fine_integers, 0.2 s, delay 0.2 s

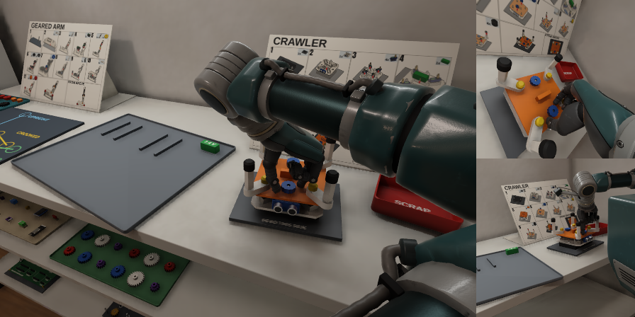R 518 -22 80, 0 1 -100, 85 -52 0, 18, tips 15 24 124, 16 70 125, 6 43 73, -10 41 64, -21 39 58. Camera 171 -230 377, 62 59 -53, 68 -73 -1
51821,-2247,8018,-27319,-15341,-158,1765,1517,2401,12405,1568,7002,12500,597,4330,7297,-955,4064,6396,-2125,3928,5801

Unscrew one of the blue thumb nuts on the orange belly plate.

51688,-2385,7981,-28417,-13398,-29,1731,1523,2380,12407,1466,6991,12500,579,4351,7346,-956,4073,6500,-2083,3888,5958
